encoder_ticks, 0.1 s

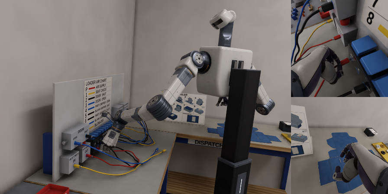R joints -21 35 14 130 0 -93 97, 384 -459 226, 36 4 -93, 10 -99 0, 19, tips 17 23 106, 17 70 107, 6 44 75, -10 40 66, -21 39 59. L joints -21 47 3 89 15 -77 149, 318 611 42, 40 12 -91, 67 -71 21, 0, tips 18 -38 106, 19 -52 108, 7 -46 63, -11 -43 56, -22 -42 51. Torso joints 937. Base. Camera -836 1130 574, 81 -56 -16, -55 -83 7
1806,2449,2203,3533,2052,991,3156,19,17,23,106,17,70,107,6,44,75,-10,40,66,-21,39,59,1807,2580,2086,3061,2222,1176,3745,0,18,-38,106,19,-52,108,7,-46,63,-11,-43,56,-22,-42,51,937,0,0,2048

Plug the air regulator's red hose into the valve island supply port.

1808,2449,2201,3532,2051,990,3156,19,17,23,106,17,70,107,6,44,74,-10,41,66,-21,39,59,1810,2583,2087,3057,2225,1177,3741,0,19,-50,100,22,-41,101,7,-45,62,-10,-43,56,-22,-42,50,937,0,0,2048
